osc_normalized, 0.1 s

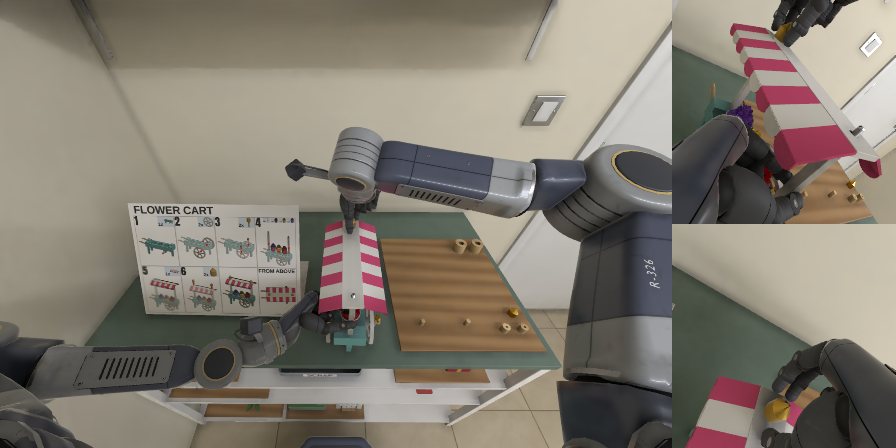R 528 -35 254, 0 -1 -100, 98 -19 0, 33, tips 15 23 124, 24 71 125, 6 71 125, -10 41 61, -21 40 55. L 346 -26 155, -7 -96 -26, -100 8 0, 0, tips 16 -34 124, 16 -55 126, 7 -45 63, -10 -43 56, -22 -42 51. Base. Head 0 41. Camera 118 1 608, 75 0 -66, 0 -100 0

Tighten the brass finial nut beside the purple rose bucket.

[0.004, 0.002, 0.001, 0.000, 0.000, 0.000, 0.30, 0.000, 0.000, 0.000, 0.000, 0.000, 0.000, 0.000, 0.000, 0.000, 0.000, 0.000, 0.000, 0.000, 0.000, 0.000, 0.000, 0.000, 0.000, 0.000, 0.000, 0.000, 1.00, 0.000, 0.000, 0.000, 0.000, 0.000, 0.000, 0.000, 0.000, 0.000, 0.000, 0.000, 0.000, 0.000, 0.000, 0.000, 0.000, 0.000, 0.000, 0.000, 0.000]
